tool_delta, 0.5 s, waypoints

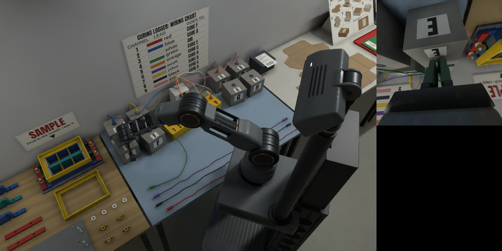R -349 1115 802, -30 86 42, -81 0 -58, 10. Base. Camera 1242, -3 78 62, 100 4 0

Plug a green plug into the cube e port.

R507500512500501500490 B500500500
